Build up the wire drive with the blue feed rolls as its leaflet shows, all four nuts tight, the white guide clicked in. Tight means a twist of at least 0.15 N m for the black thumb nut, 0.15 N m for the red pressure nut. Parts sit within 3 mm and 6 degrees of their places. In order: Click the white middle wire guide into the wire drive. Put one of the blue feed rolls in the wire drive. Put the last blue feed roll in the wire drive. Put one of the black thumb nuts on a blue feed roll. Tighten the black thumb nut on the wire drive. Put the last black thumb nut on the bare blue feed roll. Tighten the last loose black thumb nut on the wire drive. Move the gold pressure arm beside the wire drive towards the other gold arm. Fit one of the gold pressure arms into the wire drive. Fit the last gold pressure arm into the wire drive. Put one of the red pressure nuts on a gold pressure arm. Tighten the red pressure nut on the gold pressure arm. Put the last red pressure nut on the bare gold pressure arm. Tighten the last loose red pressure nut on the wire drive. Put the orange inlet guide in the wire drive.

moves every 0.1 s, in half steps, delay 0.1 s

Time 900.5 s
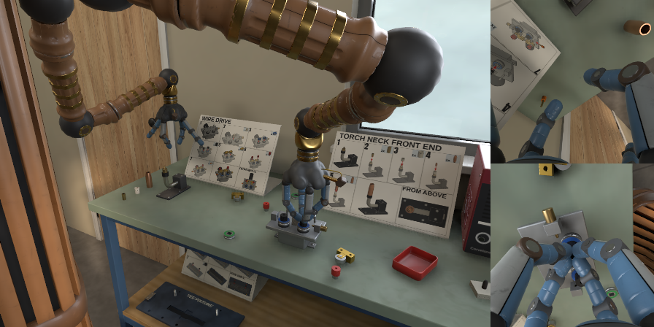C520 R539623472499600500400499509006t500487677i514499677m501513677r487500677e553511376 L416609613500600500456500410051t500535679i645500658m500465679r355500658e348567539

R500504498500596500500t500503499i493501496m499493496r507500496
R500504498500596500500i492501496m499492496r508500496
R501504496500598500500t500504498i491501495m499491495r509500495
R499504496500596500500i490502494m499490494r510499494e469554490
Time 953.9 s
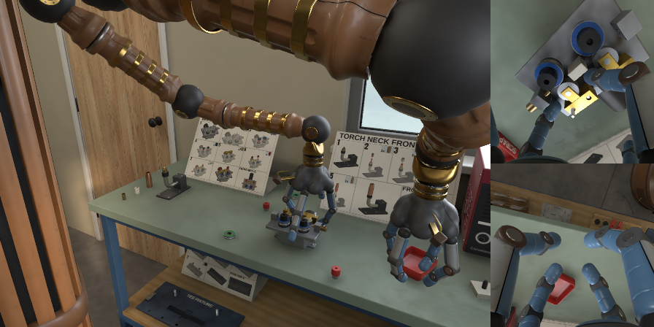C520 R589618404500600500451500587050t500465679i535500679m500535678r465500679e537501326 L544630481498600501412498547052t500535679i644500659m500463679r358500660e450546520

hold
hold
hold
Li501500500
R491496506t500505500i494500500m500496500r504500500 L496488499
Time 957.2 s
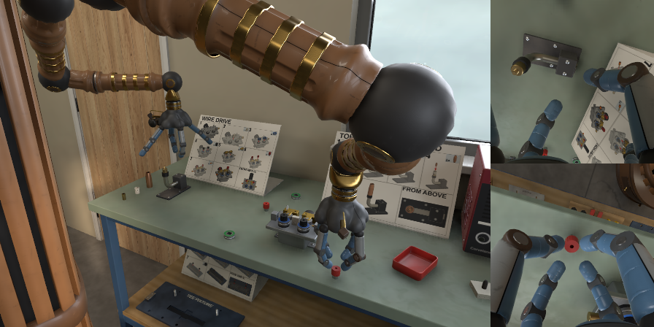C520 R556635438499600500448500585037t500472679i528500679m500528678r472500678e540519345 L423609586500600500451500587050t500535679i646500657m500465679r354500658e323530565

L406498580500510500500
L406496580500512500500
L406496579500512500500
L409496575500510500500
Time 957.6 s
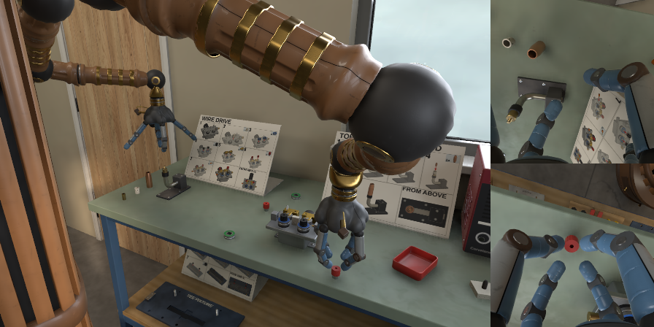C520 R556635438499600500448500585037t500472679i528500679m500528678r472500678e540519345 L402608604500600499459500591050t500535679i646500657m500465679r354500658e309521561

L416496570502508500500
L427496565502508500500
L447498546500506500500
L468496528
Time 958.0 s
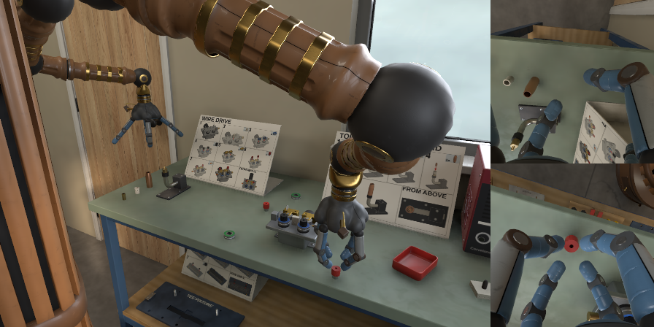C520 R556635438500600500448500585037t500472679i528500679m500528678r472500678e540519345 L384608619500600499466501594050t500535679i646500657m500465679r354500658e302515559

L485496511502500500500
hold
hold
hold
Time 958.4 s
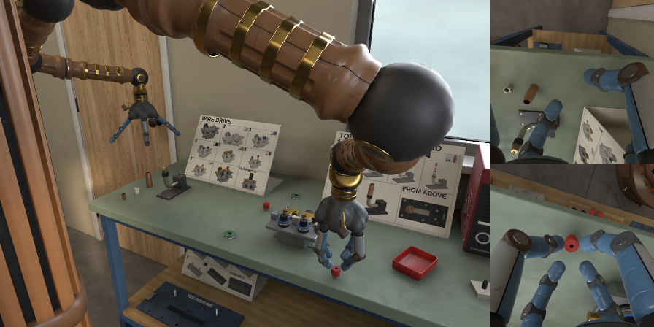C520 R556635438500600500448500585037t500472679i528500679m500528678r472500678e540519345 L382608622500600499466501594050t500535679i646500657m500465679r354500658e301514558

hold
L501498496
R501500496 L501498494
R501500494 L501498494
hold
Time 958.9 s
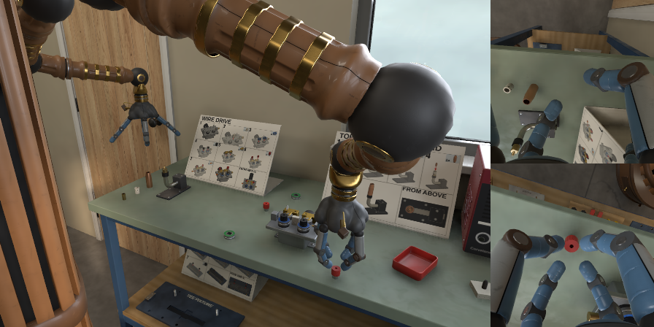C520 R556636438500600500448500585037t500472679i528500679m500528678r472500678e540519345 L382608621500600499466501594050t500535679i646500657m500465679r354500658e301514558

hold
R500502498
R498510498
R496520497
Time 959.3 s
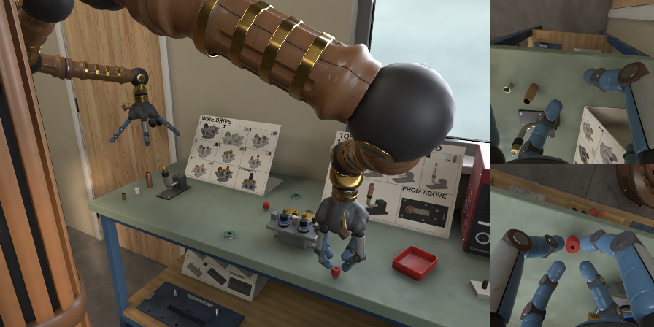C520 R557636437500600500448500585037t500472679i528500679m500528678r472500678e540519345 L382608621500600500466500594050t500535679i646500657m500465679r354500658e301514558

R498526498500500498500
R500526498
R498522498
R498520498
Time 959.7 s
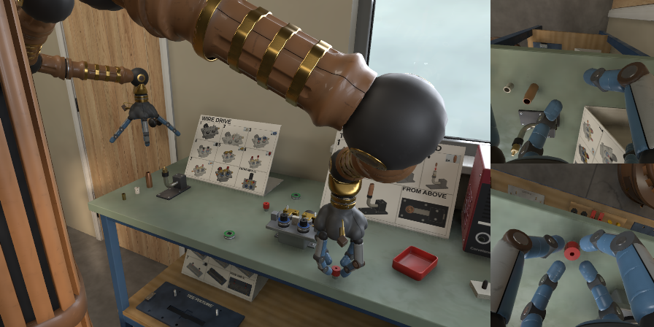C520 R556641437500600500448500585037t500472679i528500679m500528678r472500678e539522346 L382608621500600499466501594050t500535679i646500657m500465679r354500658e301514558

R498512498
hold
hold
Rt500503500i497500500m500498501r502500501
Rt500505500i494500500m500496501r504500501
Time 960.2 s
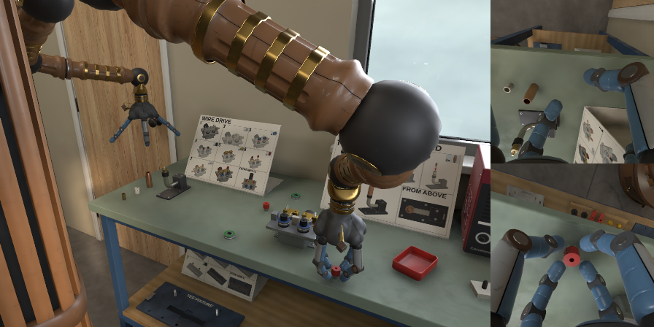C520 R556644437500600500448500585037t500472679i528500679m500528678r472500678e539524347 L382608621500600499466501594050t500535679i646500657m500465679r354500658e301514558

Rt500505500m500495500r505500500
Rt500505500i494500500m500494500r506500500
Rt500505500i494500500m500494500r506500500
Rt500505500i494500500m500494500r506500500
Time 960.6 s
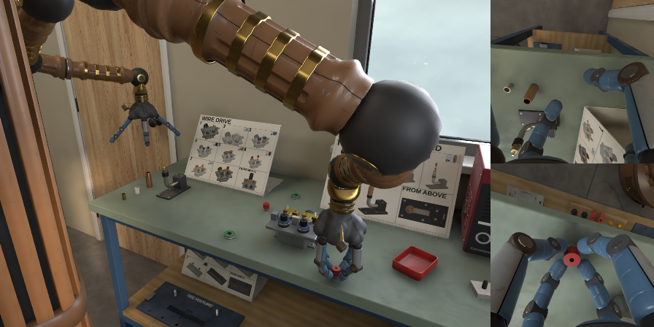C520 R556644437500600500448500585027t500477679i522500679m500524679r476500679e539524347 L382608621500600499466501594050t500535679i646500657m500465679r354500658e301514558

Rt500505500i493500499m500494499r506500499
Rt500501500i497500499m500498499r502500499
Rt500505497i491500495m500492495r509500495
Rt500509494i485499491m500485492r515500492
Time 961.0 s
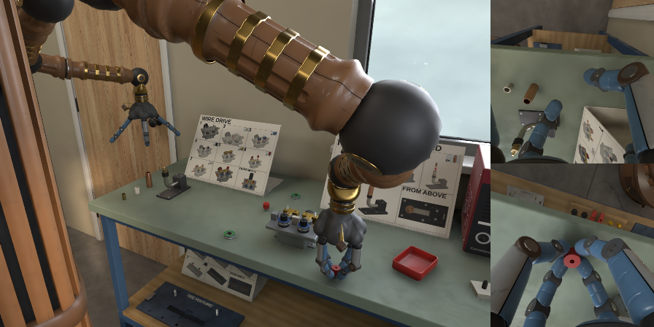C520 R556644437500600500448500585019t500481680i519500680m500520680r480500680e539524346 L382608621500600499466501594050t500535679i646500657m500465679r354500658e301514558

Rt500513492i480500488m500481489r519500489
Rt500512493i481500489m500482490
hold
hold
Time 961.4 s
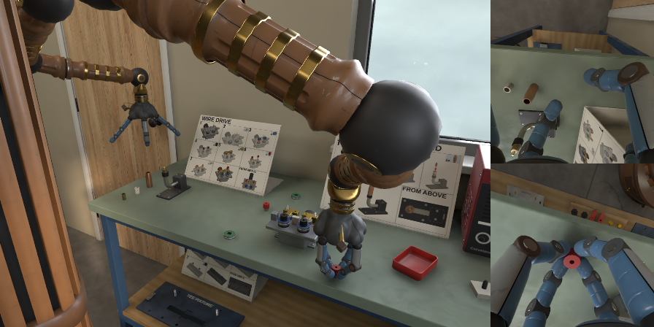C520 R556644437500600500448500585017t500482678i517500679m500519679r481500679e539524347 L382608621500600499466501594050t500535679i646500657m500465679r354500658e301514558

R500480500
R499460504500496500500
R499444524500476500500
R496434550500454500500
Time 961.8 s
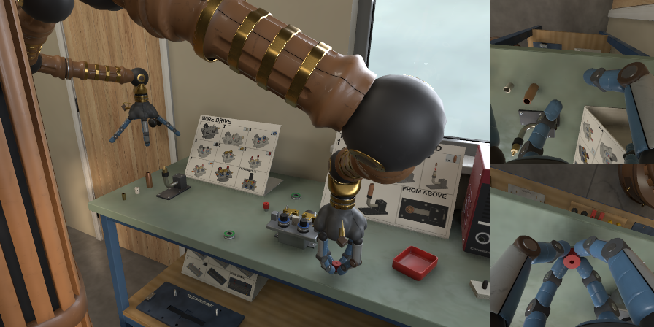C520 R556640438500600500447500585017t500482678i517500679m500519679r481500679e540522346 L382608621500600499466501594050t500535679i646500657m500465679r354500658e301514558

R496432569500440500500e550442564
R496434577500432502500
R495438581500430502500
R493442582500432500500
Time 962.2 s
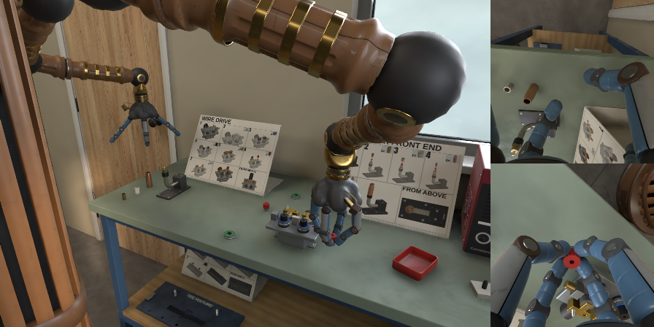C520 R555625452500600500416500555017t500482678i517500679m500519679r481500679e549510357 L382608621500600499466500594050t500535679i646500657m500465679r354500658e301514558

R488454585500432500500
R484468587500432500500e523470595
R482484584502436500500e515480593
R484498576502444500500
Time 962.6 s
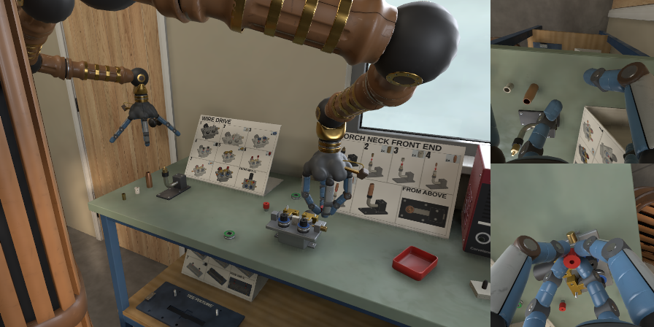C520 R553616469500600499401501511017t500482678i517500679m500518679r481500679e556501377 L382608621500600499466501594050t500535679i646500657m500465679r354500658e301514558

R488514547502466500500
R495524515502488500500
R500516498
hold
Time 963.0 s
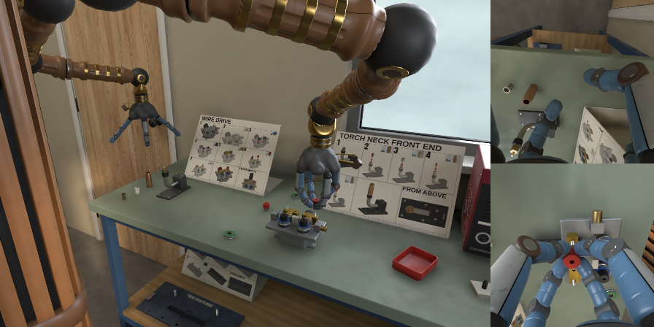C520 R550618483500600500403500476017t500482678i517500679m500518679r481500679e556502389 L382608621500600499466501594050t500535679i646500657m500465679r354500658e301514558

R499500496
R498500498
hold
R498504498
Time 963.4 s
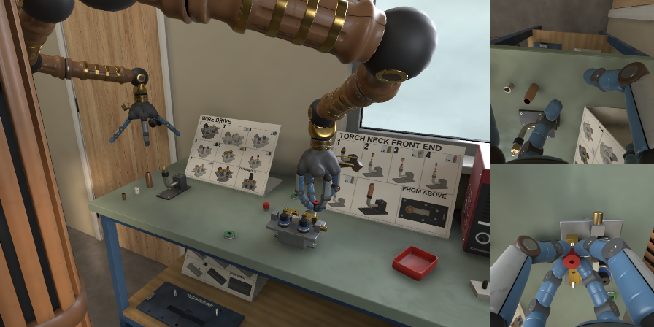C520 R550619482500600500403500477017t500482678i517500679m500518679r481500679e556502388 L382608621500600500466500594050t500535679i646500657m500465679r354500658e301514558

R498508498500500500500
R499510496
R499510496
R498498498
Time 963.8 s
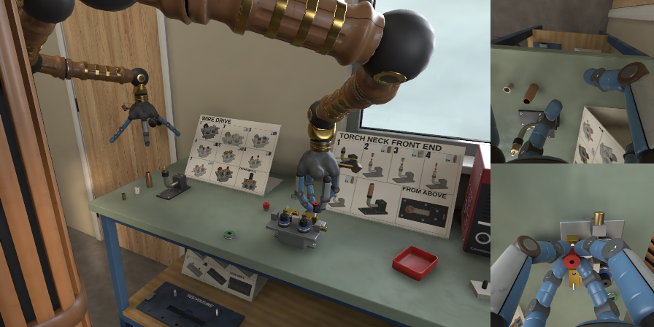C520 R550620483500600500403500477016t500482678i517500679m500518679r481500679e556503389 L382608621500600499466501594050t500535679i646500657m500465679r354500658e301514558

hold
hold
hold
hold
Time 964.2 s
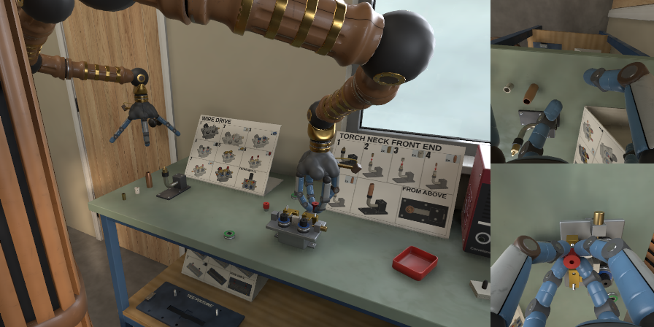C520 R550620483500600500403500477016t500482678i517500679m500518678r481500679e556503389 L382608621500600499466501594050t500535679i646500657m500465679r354500658e301514558

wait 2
R499500496
R499500494
hold
R499498494
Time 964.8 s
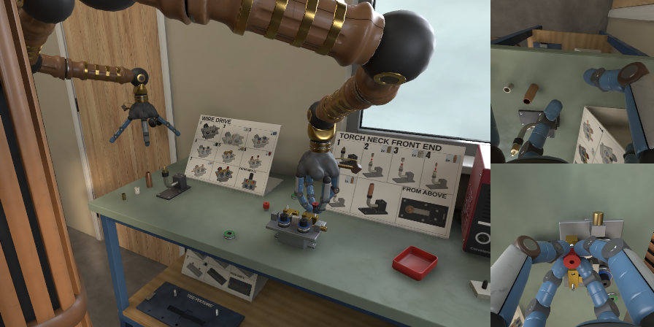C520 R550620482500600500403500477016t500482678i517500679m500518679r481500679e556503389 L382608621500600499466501594050t500535679i646500657m500465679r354500658e301514558

R499498494m499483491r518499490
hold
R499502496498500500500
R498506498
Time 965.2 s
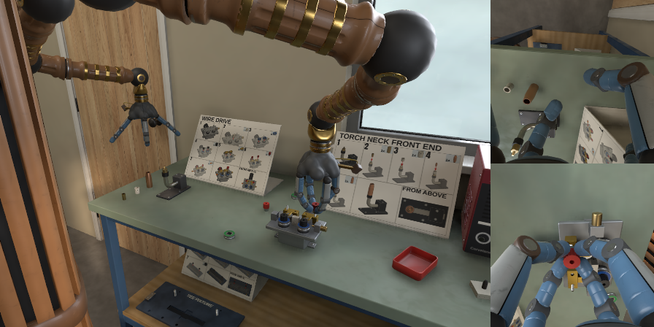C520 R550620482500600500403500477016t500482678i517500679m500518679r481500679e556503388 L382608621500600499466501594050t500535679i646500657m500465679r354500658e301514558

R498510498
R499512496
R501510496
R501506496
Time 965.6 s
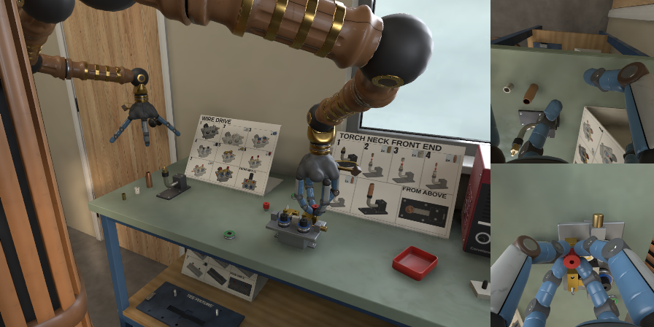C520 R550622482500600499403500477016t500482678i517500679m499518679r481500679e555504389 L382608621500600499466501594050t500535679i646500657m500465679r354500658e301514558

R499502494
R499498496
Rm501484491
hold
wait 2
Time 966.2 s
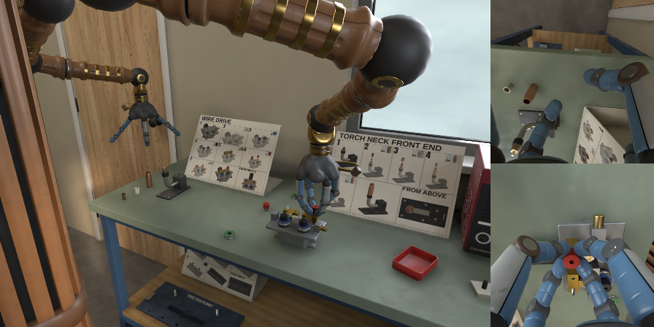C520 R550623482500600499403500477017t500482678i517500679m499518679r481499679e555505389 L382608621500600499466501594050t500535679i646500657m500465679r354500658e301514558

hold
R499498494500540500500t500517490i475499484m501476486r527500484
R499498494500582500500t500519488i472499481m501473483r530500481
R499498494500596500500e488534487
R499498494500596500500e488532489
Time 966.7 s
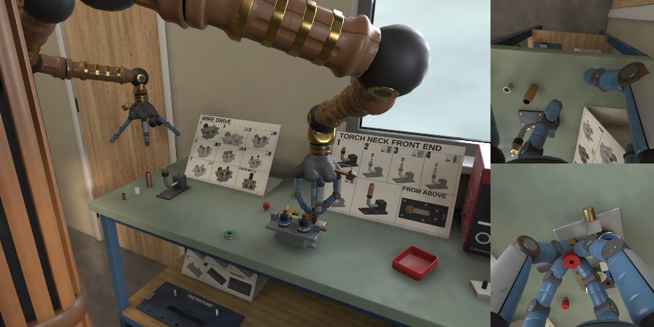C520 R550623482500600499401500516016t500483678i516500679m500518678r481500679e554508387 L382608621500600499466501594050t500535679i646500657m500465679r354500658e301514558

R499498494500598500500e486536489
R499498496500600500500e486538489
R499498496500602500500e484540490
R501498494498602500500e481542492
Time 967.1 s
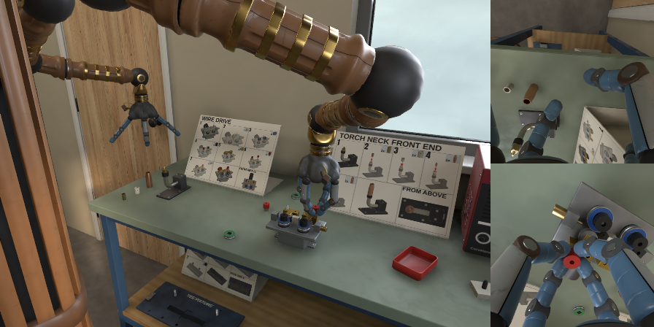C520 R550623483499600500432500573016t500483678i517500679m500518679r481500679e551516384 L382608621500600499466501594050t500535679i646500657m500465679r354500658e301514558

R501498494498602500500e479544494
R501498494500602500500e477544491
R501498494500600498500e475544493
R501498494498600498500e474546497
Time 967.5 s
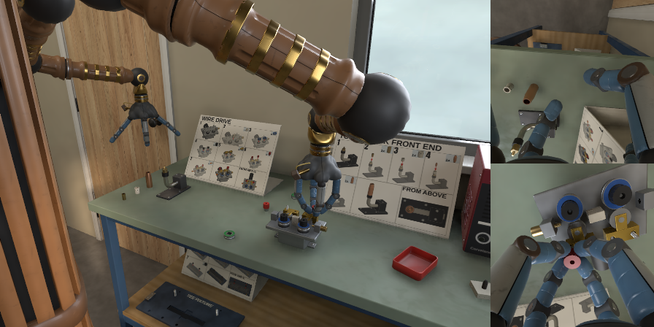C520 R550623483499600500512500599016t500483678i517500679m501518679r482501679e547525381 L382608621500600499466501594050t500535679i646500657m500465679r354500658e301514558

R501498494500602500500e472548498
R501498494500602500500t499518489i471500480m498473482r528498481e470548498
R501498494500602500500e467548501
R502498492498604500500e463550502
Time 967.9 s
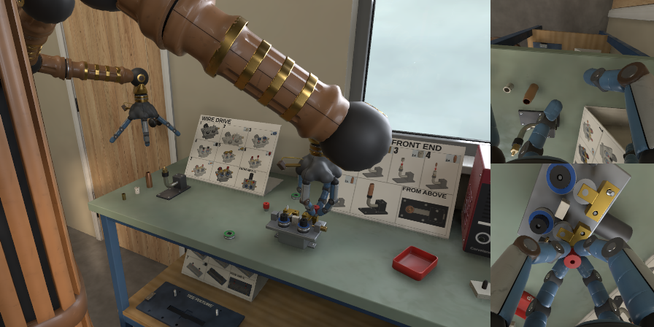C520 R551623483499600501578500563016t500483678i517500679m501518678r482501678e540536379 L382608621500600499466501594050t500535679i646500657m500465679r354500658e301514558

R502498492498606500500e460552506
R501498494498606498500i470501480r527497482e460552508
R499498494498606498500e457550509
R500498492500606500500e454548513
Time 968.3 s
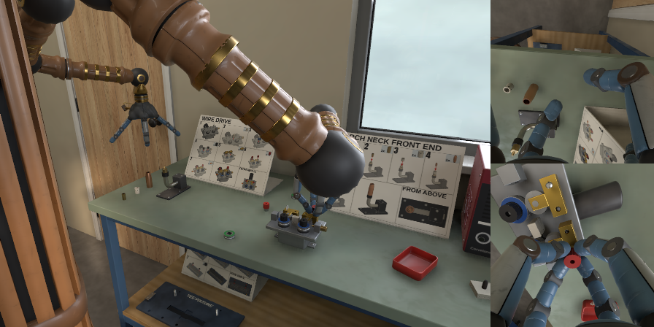C520 R551623483500600500599500487016t500483678i518499679m502518678r482500678e531547379 L382608621500600499466501594050t500535679i646500657m500465679r354500658e301514558

R500498492500604500500i470502480m497473483e454546515
R500498492498592498500e459540518
R499498494498576498500t500513492i478502487m498481489r520498488e466532517
R499498494498556500500t500504498i493500497m500494497r506500497e476522516
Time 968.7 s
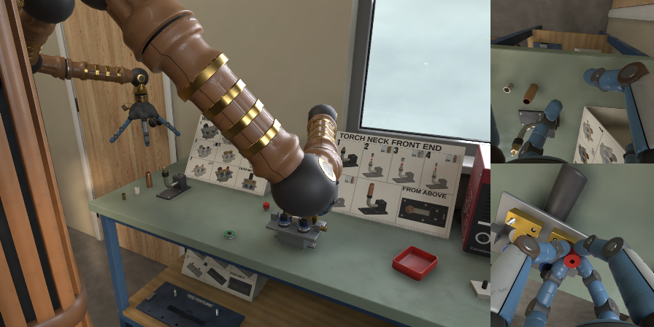C520 R551623482500600501565500424016t500482678i518499679m501518678r482500678e521557381 L382608621500600499466501594050t500535679i646500657m500465679r354500658e301514558

R499496494500536500500t500499500i501500500m500501500r500501500e487512512
R501488496500516500500i501500500m500502500r499501500
R502482500498494500500t500499499i501501499m500502499r498500499
R502484500498452500500t500499499i501501499m500503500r498500499
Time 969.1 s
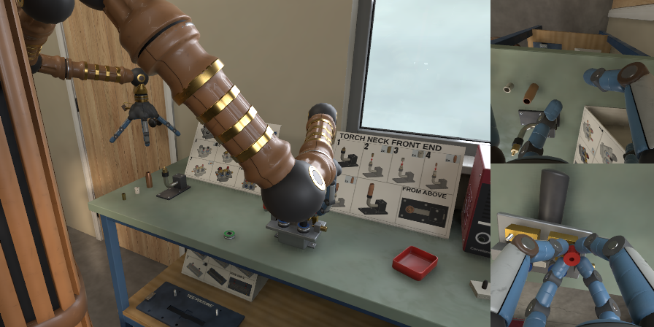C520 R551622482500600500547501412021t500479679i520499680m502519678r480500679e518561383 L382608621500600499466501594050t500535679i646500657m500465679r354500658e301514558

R500492498500414500500t500498499i503501499m500503500r497500499e545458491
R500498498502400500500m500503500e550450486
R501500496502398500500i502500500e549450490
R501498496500398502500i502500501m499501501r499500501e546452493
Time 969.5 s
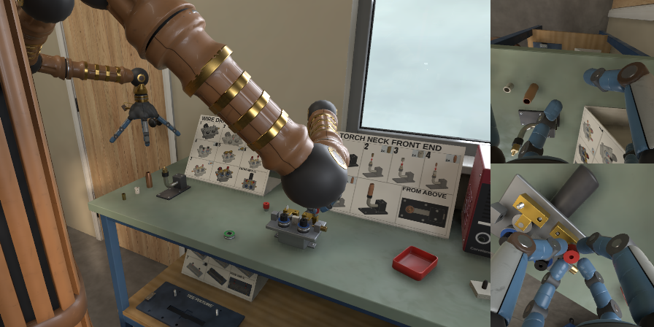C520 R551620483500600500590500457026t500477678i523500679m502522678r477500678e526553381 L382608621500600499466501594050t500535679i646500657m500465679r354500658e301514558

R500496498500400502500t500499501i502500500m499501501r499500501e545450499
R500498500500400502500e543450501
R500498498502398500500e538450502
R500498498502398500500e536450503
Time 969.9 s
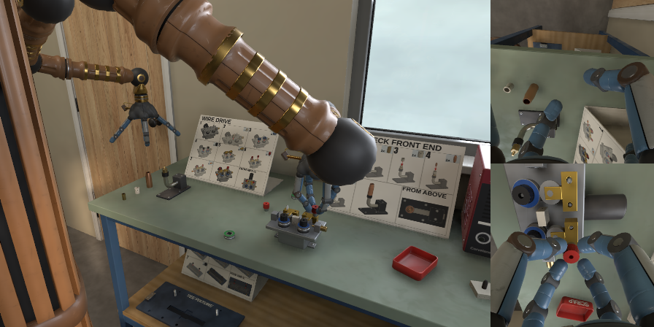C520 R551620483500600500594500533028t500476679i524500679m501524679r476500679e536542380 L382608621500600499466501594050t500535679i646500657m500465679r354500658e301514558

R501498496500400502500e535450507
R501498496500400502500e532454511
R500498498502400502500e529454510
R498498500502400502500e526454514
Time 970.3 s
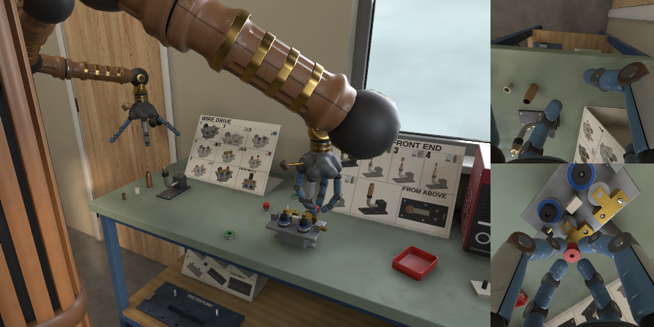C520 R551620483500600500552500586028t500476679i525500679m501524679r476500679e543531380 L382608621500600499466501594050t500535679i646500657m500465679r354500658e301514558

R498498498500400500500e523454515
R501498496500400500500e523458515
R500498498500402500500e521460517
R500498498500404500500e517462516
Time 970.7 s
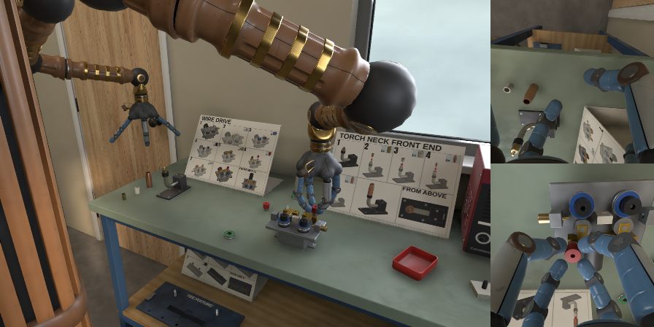C520 R551620483500600500477500597028t500476679i525500679m501524679r476500679e549521382 L382608621500600499466501594050t500535679i646500657m500465679r354500658e301514558

R501498496500404500500e515462515
R499498496500404502500e515464515
R498498498500404502500e515466517
R499498496500404500500e513466517
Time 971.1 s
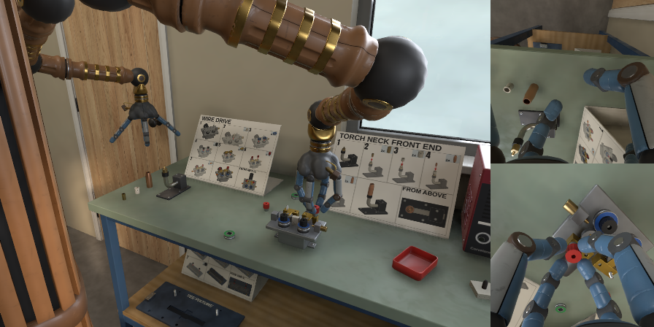C520 R550620483500600499412500548028t500476679i525500679m501524679r476500679e553512385 L382608621500600499466501594050t500535679i646500657m500465679r354500658e301514558

R499498496502404500500e511466517
R498498498500404500500
R500498498500404500500m499499500
R501498496500422500500t500505500i496500500m499495500r505500500
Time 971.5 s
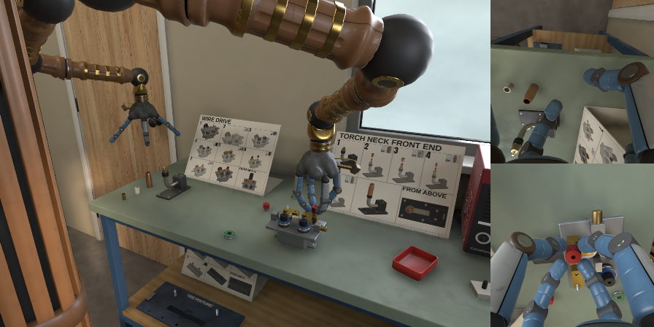C520 R550620483501600500403500476028t500476679i525500679m501524679r476500679e555505389 L382608621500600499466501594050t500535679i646500657m500465679r354500658e301514558

R501498496500450500500
R498498498502474502500t500505500i495500500m500494500r505500500
R501498496502490500500t500505500i495500500m500500499r505500500
Rt500505500i495500500r505500500e500494508
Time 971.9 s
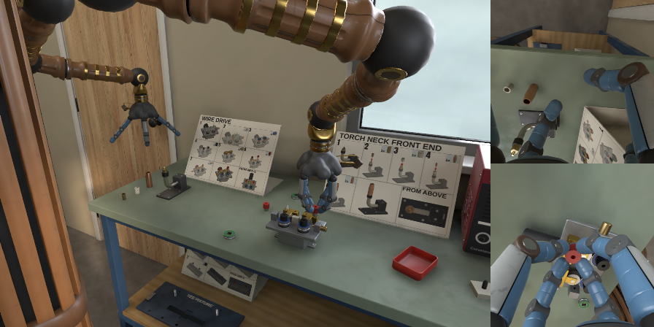C520 R550620483500600500417500444020t500481679i521500679m499521680r480500679e556502390 L382608621500600499466501594050t500535679i646500657m500465679r354500658e301514558

Rt500501499i498500499m501495498r503500499
Rt500508495i488500493m501483493r514500492
R498500498500526500500t500515490i478500485m501473485r524499484
R500500498500564500500t500520487i472500481m500469480r530500479
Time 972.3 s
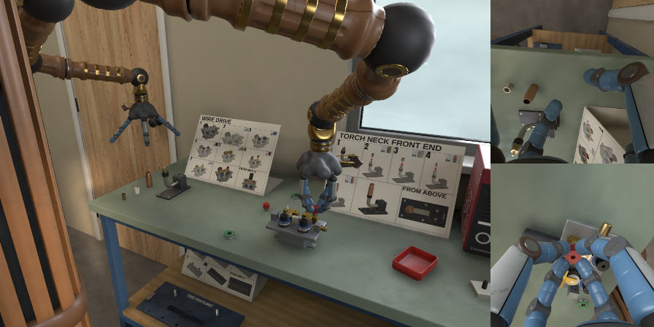C520 R550620483500600500416500446017t500483679i519500679m500520679r482500679e556501390 L382608621500600499466501594050t500535679i646500657m500465679r354500658e301514558

R500498498500588500500m499470481r528500481
R500498498500596500500e491530492
R498498498500596500500e491528492
R498498498500596500500t500518489e489532492
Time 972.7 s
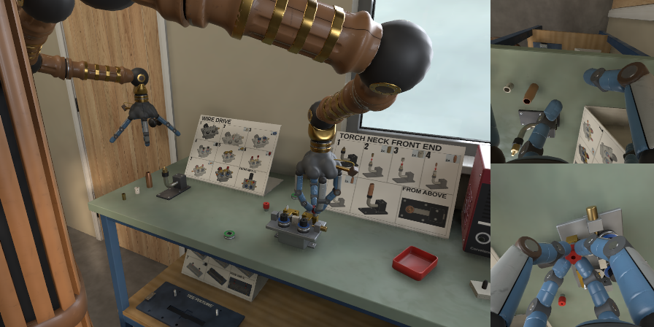C520 R550620483500600500401500510016t500484678i518499678m501519679r483501678e554507387 L382608621500600500466501594050t500535679i646500657m500465679r354500658e301514558

R498498498500598500500e488536491
R498498498500598498500e486536491
R498498498500598498500e486538491
R498498498500600500500i473502482m498471481e483540492
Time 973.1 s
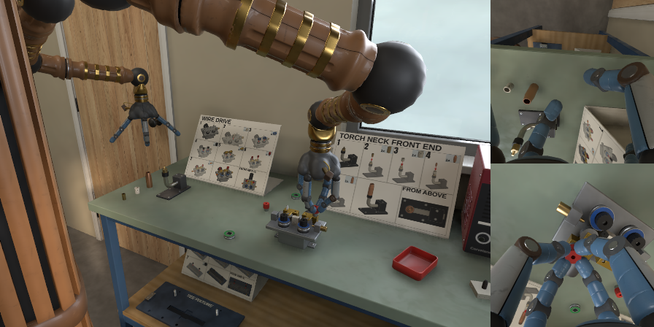C520 R550620483500600500434500575016t500483678i519499678m501519679r483501678e552514384 L382608621500600499466501594050t500535679i646500657m500465679r354500658e301514558

R500498500500600500500e481542494
R500498500500598500500e478542496
R500498500500598500500e478544496
R500498500500600500500e477544495
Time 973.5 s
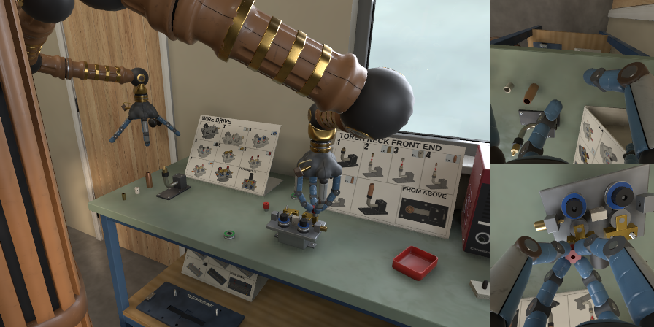C520 R551620483500600499496500600016t500483678i519499678m501518679r483500678e548523381 L382608621500600499466501594050t500535679i646500657m500465679r354500658e301514558

R500496500500600498500t500519488i473503482m497472482e474546497
R500498500500600498500e472546498
R500498500500602498500e469548500
R502498500500604498500e467548503
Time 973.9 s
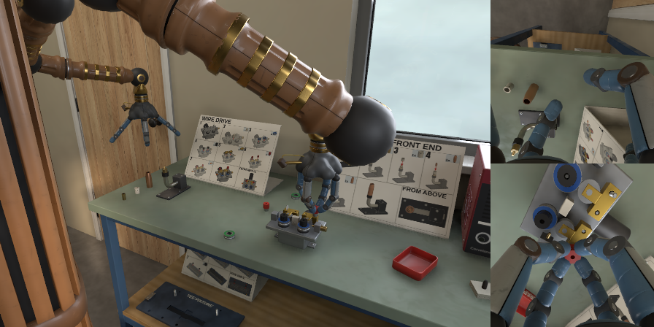C520 R551620483500600499574501568016t500483678i518499678m500518679r483500678e542534380 L382608621500600499466501594050t500535679i646500657m500465679r354500658e301514558

R502498500502604498500e464550505
R502498498502604498500e460550506
R502498498500604500500e459550510
R502498498500604500500e458548514
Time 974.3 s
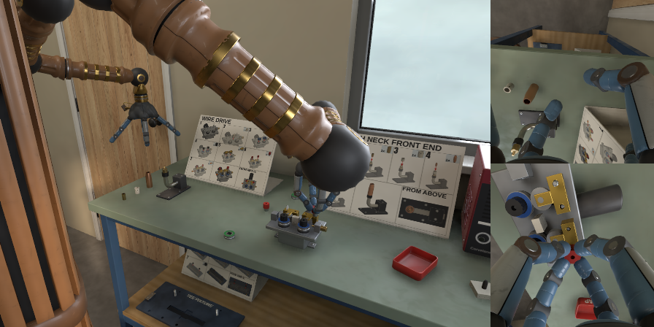C520 R551620483500600500600500504016t500483678i518499678m499518679r483500679e533545379 L382608621500600499466501594050t500535679i646500657m500465679r354500658e301514558

R502498500500604498500e458546516
R502498498500594498500e460540516
R502498498500580498500t500518489i477501486m500475485r526500483e464534517
R502498498500562498500t500508495i489501494m500488494r512500493e474524515
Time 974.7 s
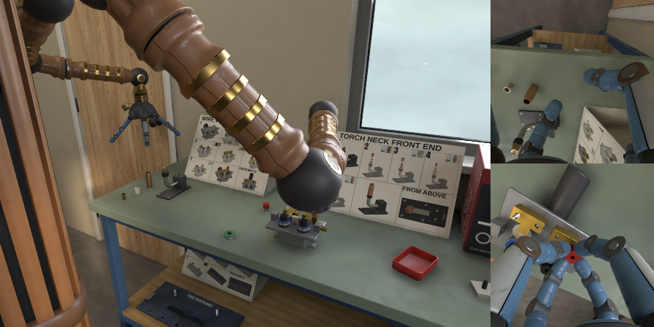C520 R551621482499600500569501428016t500483678i518500678m498518679r482499679e524555382 L382608621500600499466501594050t500535679i646500657m500465679r354500658e301514558

R502498498500542498500t500499500i500499500m501500500r500501500
R502498498500492498500t500499500i501500500m500501500r499500500
R502498498500434498500t500499500i502500500m500502500r499500500e534470495
R502498498500404498500t500498499i502500499m500502499r499500499e549454490
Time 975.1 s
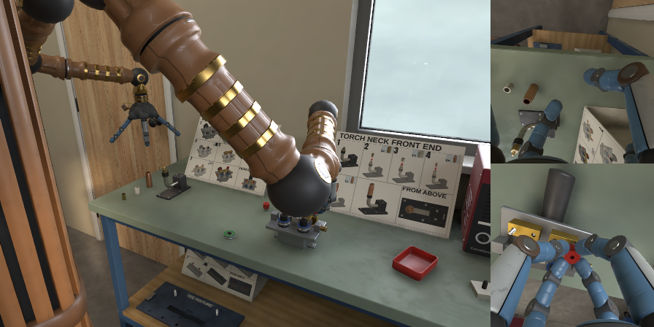C520 R551620483500600500560500420020t500481679i519500678m498520679r480499680e520559383 L382608621500600499466501594050t500535679i646500657m500465679r354500658e301514558

R500500498500396500500t500497499i504500499m501503499r498501499e551450490
R501500496500394500500t500497500i502500500r498502499e549450492
R501498496502396502500t500497500e544450493
R498496498502396502500t500499500e542448496
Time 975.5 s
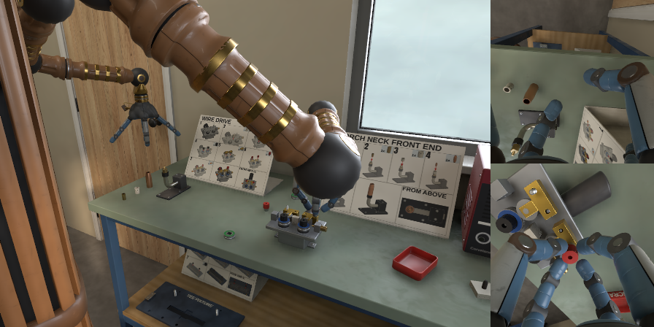C520 R551621483501600500599499486026t500477678i522500677m499523678r477499679e530549380 L382608621500600499466501594050t500535679i646500657m500465679r354500658e301514558

R498498498500396502500e541448500
R499498496500398500500e538450504
R499498496500398500500i501500501e536450505
R499498496500398502500i502500501m501501500e533450507
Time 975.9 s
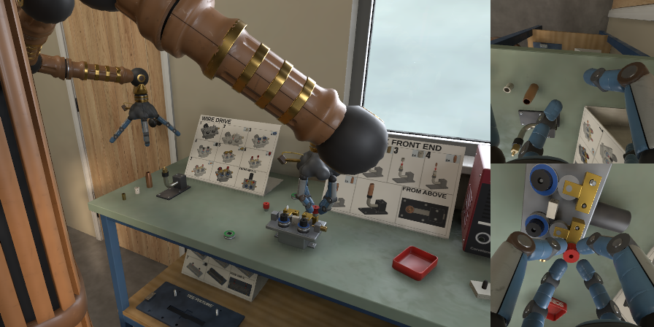C520 R551620483501600500580500560027t500477678i522500678m499524678r476500679e539537380 L382608621500600499466501594050t500535679i646500657m500465679r354500658e301514558

R498498498500400502500t500499501e531452510
R500498498502400502500e526454512
R501498496500398502500e524454513
R501498496500398500500e523456515
